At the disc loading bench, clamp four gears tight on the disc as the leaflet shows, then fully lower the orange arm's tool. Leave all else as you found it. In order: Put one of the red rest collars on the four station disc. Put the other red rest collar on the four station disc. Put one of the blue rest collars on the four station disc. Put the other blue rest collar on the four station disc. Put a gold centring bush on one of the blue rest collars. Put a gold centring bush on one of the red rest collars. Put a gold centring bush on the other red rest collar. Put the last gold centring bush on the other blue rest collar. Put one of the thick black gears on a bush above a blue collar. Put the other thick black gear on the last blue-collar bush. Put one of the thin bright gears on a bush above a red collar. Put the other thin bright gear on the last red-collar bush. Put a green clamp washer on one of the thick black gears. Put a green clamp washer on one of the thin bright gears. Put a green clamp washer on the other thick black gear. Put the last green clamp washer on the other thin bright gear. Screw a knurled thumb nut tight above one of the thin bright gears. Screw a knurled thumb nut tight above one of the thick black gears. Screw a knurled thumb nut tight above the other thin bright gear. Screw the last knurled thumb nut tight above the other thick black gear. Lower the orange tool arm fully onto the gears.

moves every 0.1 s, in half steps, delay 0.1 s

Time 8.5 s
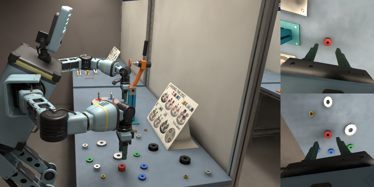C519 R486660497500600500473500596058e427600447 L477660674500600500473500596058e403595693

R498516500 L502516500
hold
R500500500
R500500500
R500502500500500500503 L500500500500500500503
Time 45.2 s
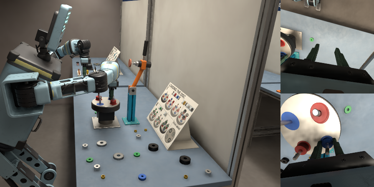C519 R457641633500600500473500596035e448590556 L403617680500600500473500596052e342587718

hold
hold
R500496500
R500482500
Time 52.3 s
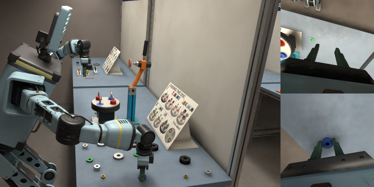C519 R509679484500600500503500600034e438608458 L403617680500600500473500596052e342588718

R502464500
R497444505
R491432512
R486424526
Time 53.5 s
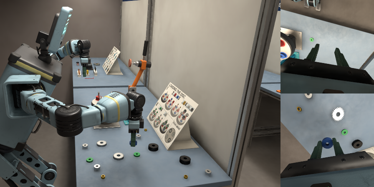C519 R496648508501600500497500600034e438599457 L403617680500600500473500596052e342589718

R461470579500494500500
R461470577500494500500
R460470575500494502500e521482530
R460470575502494501500
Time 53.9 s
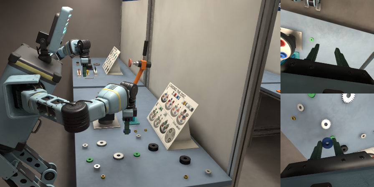C519 R487642525500600499492501600034e443597463 L403617680500600500473500596052e342589718

R459470577502492500500
R457474578500492500500
R459474577500494500500
R459472577500494502500e527482553
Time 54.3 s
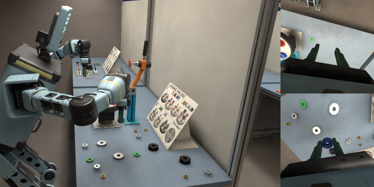C519 R478635542500600500486500599034e448593472 L403617680500600500473500596052e342588718

R458468576500492500500
R458468576500492500500
R457466578500494500500
R458472576500494502500e518474568
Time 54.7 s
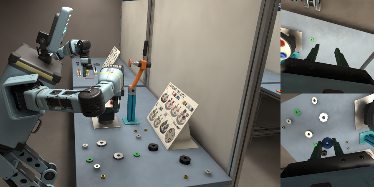C519 R469629558500600500481500598034e454589485 L403617680500600500473500596052e342589718

R459474577500494500500
R461480577502494500500
R459484579502492500500
R458488582
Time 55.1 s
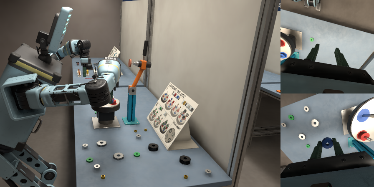C519 R461623575500600500477500597034e457584500 L403617680500600500473500596052e342589718

R456492584500496500500
R455496580e496484581
R456500576
R462502566
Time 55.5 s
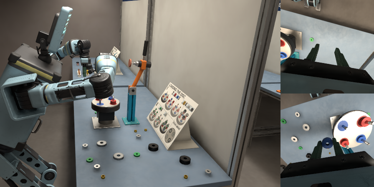C519 R451621593500600500474500596034e458581518 L403617680500600500473500596052e342589718

R470506556
R479504542
R485504530
R491502514
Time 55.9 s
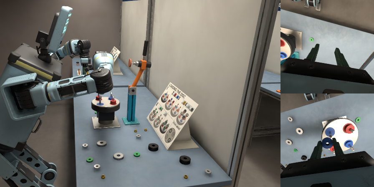C519 R444622606500600500474500596034e456581531 L403617680500600500473500596052e342588718

hold
R500500500
hold
hold
R498504500
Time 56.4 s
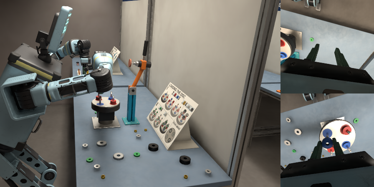C519 R443622608500600500474500596034e456581533 L403617680500600500473500596052e342588718

R496508499
R496510499
R496510501
R496512501
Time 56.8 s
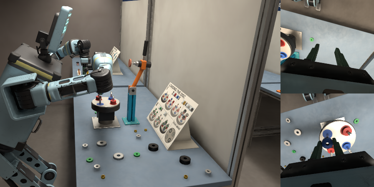C519 R443624607500600500474500596034e456581533 L403617680500600500473500596052e342588718

R496512501
R498510500
R499510502
R500508500
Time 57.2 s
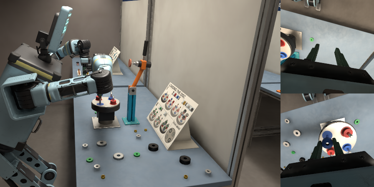C519 R442626608500600500474500596034e456583533 L403617680500600500473500596052e342588718

R500506500
R500506500
hold
R500504500
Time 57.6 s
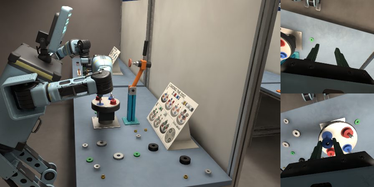C519 R442628608500600500474500596034e456584533 L403617680500600500473500596052e342588718

R500506498
R500510498
R500512500
R498510500
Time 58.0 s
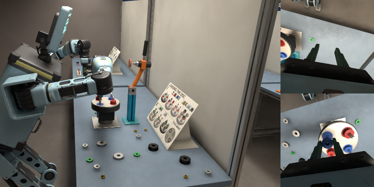C519 R442629608500600500474500596034e457584533 L403617680500600500473500596052e342588718

R498510500
R498510500
R498510500
R498510500
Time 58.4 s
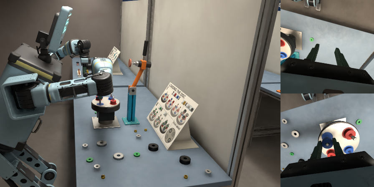C519 R442631608500600500474500596034e457585533 L403617680500600500473500596052e342588718

R498510499
R500500500500500500500
R498492500
hold
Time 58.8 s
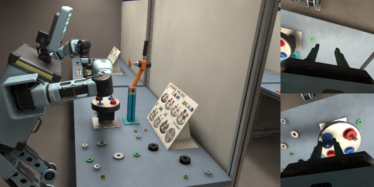C519 R442633608501600500474500596034e457586532 L403617680500600500473500596052e342588718

hold
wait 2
R498500500500500502500
hold
R498502500
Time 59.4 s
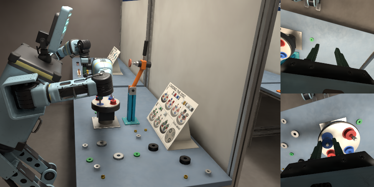C519 R442632608501600500474500597034e457586532 L403617680500600500473500596052e342588718

R500504500
R500506500
R500508502
R500510502
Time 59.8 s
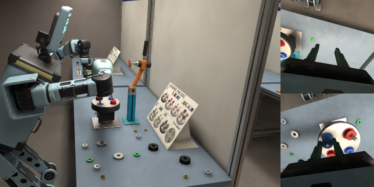C519 R442633608500600500474500597034e457586532 L403617680500600500473500596052e342588718

R498512500
R498512500
R499512502
R499512502
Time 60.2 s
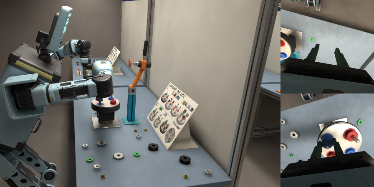C519 R442635608500600500474500597034e457588532 L403617680500600500473500596052e342588718

R498510500
R498510500
R499512502
R500512502
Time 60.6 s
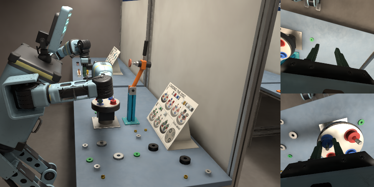C519 R442637608500600500474500597034e457589532 L403617680500600500473500596052e342588718

R500510502
R500508502
R500508502
hold
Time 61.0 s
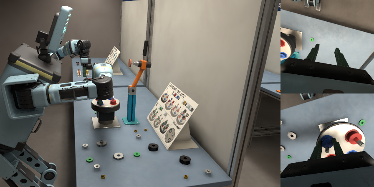C519 R442640608500600500474500597034e457590532 L403617680500600500473500596052e342588718

R500504502
hold
R498504500
hold
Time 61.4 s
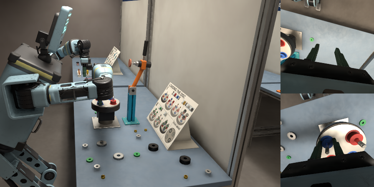C519 R442641608500600500474500597034e457591532 L403617680500600500473500596052e342588718

R498504500
hold
R500504500
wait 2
R500500500
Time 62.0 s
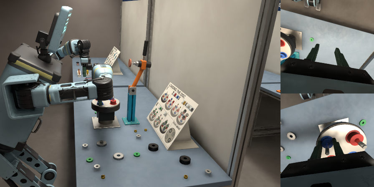C519 R442641608500600500474500597034e458591532 L403617680500600500473500596052e342588718

hold
hold
hold
R500500500500500500518
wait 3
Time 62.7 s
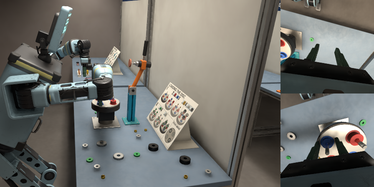C519 R442641608500600500474500597052e458591532 L403617680500600500473500596052e342588718

hold
R500492500
R498478500
R498458500
R498438500
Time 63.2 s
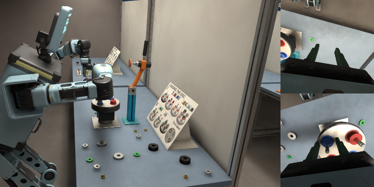C519 R442639608500600500474500597052e457590532 L403617680500600500473500596052e342588718

R501430485
R505430462
R514450435
R517480416
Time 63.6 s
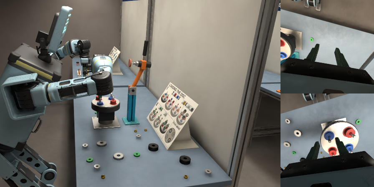C519 R442625604500600500474500597052e457583529 L403617680500600500473500596052e342588718

R520502409
R520512409498500500503e503510409
R520516409
R520518411498500500494
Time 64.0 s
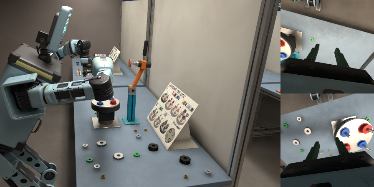C519 R446623585500600500474500597054e458584511 L403617680500600500473500596052e342588718

R518522411
R518524411
R518524411
R519524413500498500495e468516409
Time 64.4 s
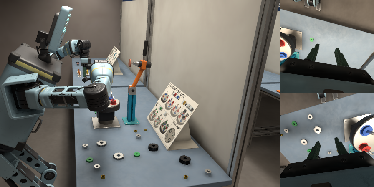C519 R450628566500600500474500597048e456589491 L403617680500600500473500596052e342588718

R519526413
R517524414500500500497
R516526412
R519522413
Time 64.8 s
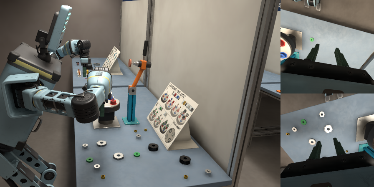C519 R454633547500600500473500596040e448593471 L403617680500600500473500596052e342588718

R517524414
R517524414498500500495
R517526414
R519526413
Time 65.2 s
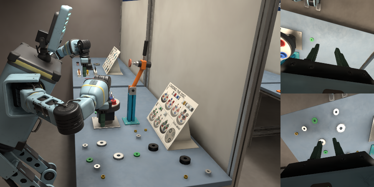C519 R457639528500600500473500596035e435597455 L403617680500600500473500596052e342588718

R516524412
R512522413
R512522413
R516524412
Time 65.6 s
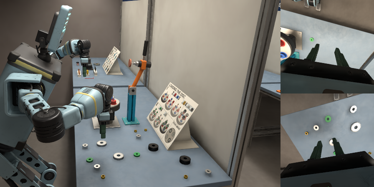C519 R461644509500600500473500596035e421599444 L403617680500600500473500596052e342588718

R517526414
R515530416
R512544427
R511562440
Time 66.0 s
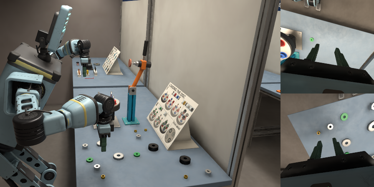C519 R464650491500600500473500596035e408598437 L403617680500600500473500596052e342588718

R509568459
R506562480
R503552493
R502540500
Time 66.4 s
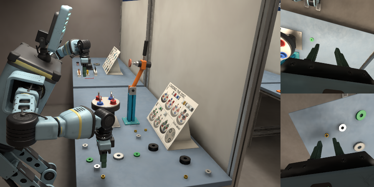C519 R466663481500600500473500596035e404599435 L403617680500600500473500596052e342588718

R500524500
hold
hold
R500500502500500500497
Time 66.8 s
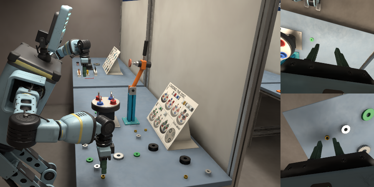C519 R466669481500600500473500596035e405599436 L403617680500600500473500596052e342588718

R500506500500500500507
R500514500
R500522498
R500530498500500500496
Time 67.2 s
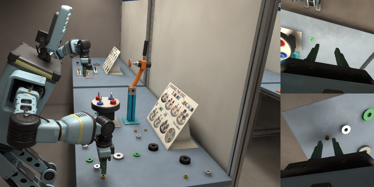C519 R466670481500600500473500596032e405600436 L403617680500600500473500596052e342588718

R500530500
R498526500
R498522500
R500516498
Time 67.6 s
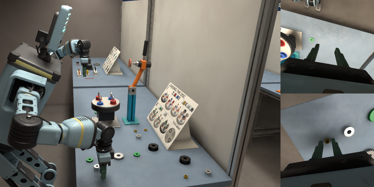C519 R465676481500600500473500596028e406601436 L403617680500600500473500596052e342588718

R500508500
R500502500
hold
R500500500500500500493
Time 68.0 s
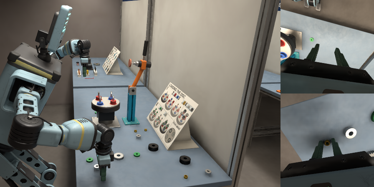C519 R465679481500600500473500596028e407601436 L403617680500600500473500596052e342588718

hold
hold
hold
R500500500500500500479
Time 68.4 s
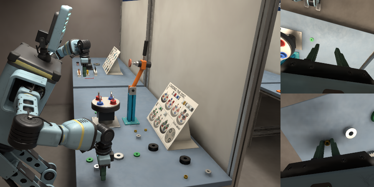C519 R465679481500600500473500596021e407601436 L403617680500600500473500596052e342588718

hold
hold
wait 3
R500482498
R500464500
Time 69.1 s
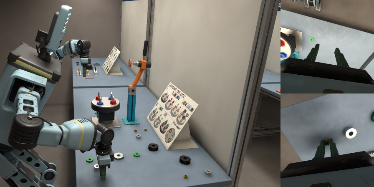C519 R465678481500600500473500596017e407601436 L403617680500600500473500596052e342588718

R501446504
R501434512
R501428529
R498430546
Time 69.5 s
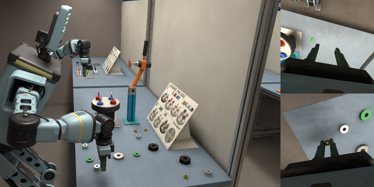C519 R465666482500600500473500596017e405599436 L403617680500600500473500596052e342588718

R498436562
R496444573
R494454579
R493462584
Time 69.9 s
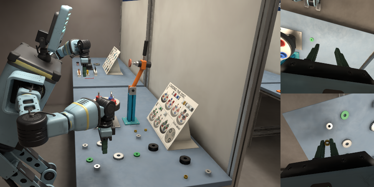C519 R465652496500600500473500596017e412600439 L403617680500600500473500596052e342588718

R492464588e564500538
R494464588
R494464590
R494464590
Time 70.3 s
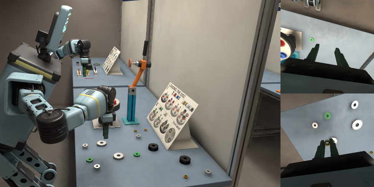C519 R463645515500600499473501596017e425600447 L403617680500600500473500596052e342588718

R496462587
R493462586
R494462588e558482571
R496464587
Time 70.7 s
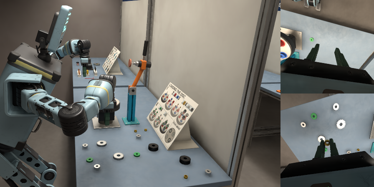C519 R462636534500600500473500596017e440600460 L403617680500600500473500596052e342588718

R496464587e546466575
R496464587e541458577
R496464587
R494468590e529454580
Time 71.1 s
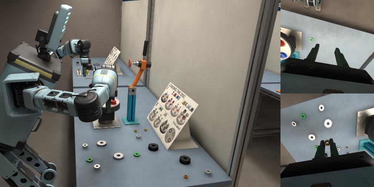C519 R462628553500600499473501596017e451593477 L403617680500600500473500596052e342587718

R494468590
R494470590502500500500e519464582
R495474592
R495480594
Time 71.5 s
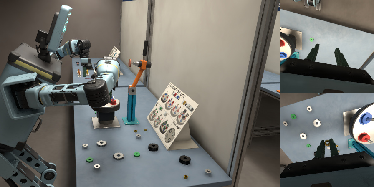C519 R461622573500600500473500596017e456584495 L403616680500600500473500596052e342588718

R493486594
R493490594
R493494592
R493498592
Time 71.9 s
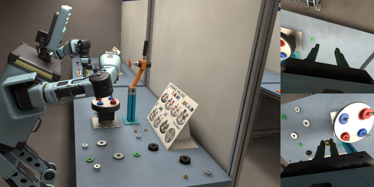C519 R459619593500600500473500596017e458581515 L403617680500600500473500596052e342588718

R495500592
R495502594e478490589
R495504594
R492506590
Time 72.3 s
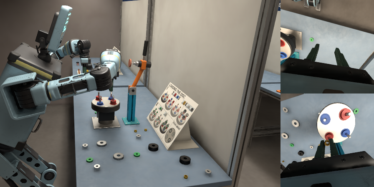C519 R458619613499600500473500596017e455579535 L403617680500600500473500596052e342588718

R494504579
R498504568
R499502549
R498500533
